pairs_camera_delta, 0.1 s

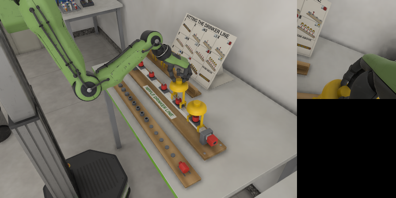R 127 -85 1000, 7 76 64, 100 -9 0, 22, tips 15 29 124, 24 64 125, 6 66 125, -10 42 59. Base. Camera 786, -7 -77 -63

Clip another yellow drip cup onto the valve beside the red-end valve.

position x=+0 y=+2 z=+2 rotation rx=+0.0 ry=-0.1 rz=+0.1 grip=-15 thumb thumb_x=+1 thumb_y=+5 thumb_z=-1 index index_x=+0 index_y=-2 index_z=-1 middle middle_x=+0 middle_y=-3 middle_z=-1 ring ring_x=+0 ring_y=+0 ring_z=+1 | base forward=+0 left=+0 turn_left=+0.0
